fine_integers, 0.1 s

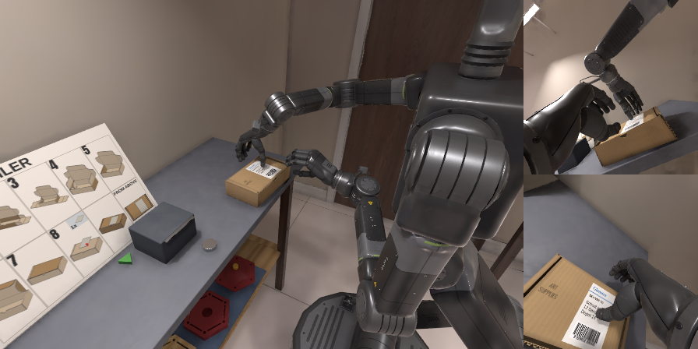R 524 -87 875, -7 1 -100, 100 -6 -7, 74, tips 15 3 125, 21 91 125, 4 92 125, -12 92 122, -28 93 108. L 363 -76 909, 89 -6 -45, -46 0 -89, 28, tips 15 -26 124, 21 -68 126, 4 -68 125, -13 -69 122, -27 -71 109. Base. Camera 97 631 1364, 40 -74 -55, -88 -48 1
52402,-8720,87461,-22518,-21128,736,7355,1505,295,12472,2099,9136,12497,394,9164,12537,-1241,9167,12184,-2778,9296,10789,36323,-7628,90861,-15375,15842,-10006,2760,1487,-2551,12444,2069,-6780,12558,366,-6842,12513,-1254,-6880,12171,-2742,-7088,10924,0,0,0

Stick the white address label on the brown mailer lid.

51928,-8735,86677,-22507,-21118,771,7343,1476,255,12467,2108,9187,12502,387,9184,12528,-1236,9160,12183,-2789,9360,10793,36331,-7618,90836,-15384,15847,-9999,2757,1491,-2530,12443,2066,-6737,12556,368,-6849,12510,-1248,-6829,12165,-2751,-7104,10926,-5,10,1
